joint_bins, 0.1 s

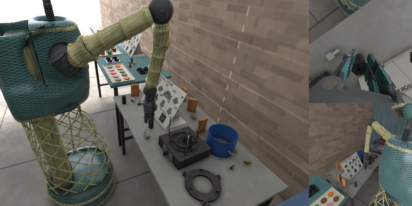R joints 125 21 1 130 -116 -14 -29, 504 -300 79, 0 0 -100, 78 63 0, 31. Torso joints 705. Base. Camera 14 -1231 892, 41 73 -54, 88 -47 3

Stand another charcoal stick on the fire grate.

131 122 123 126 146 136 113 44 128 128 128 128
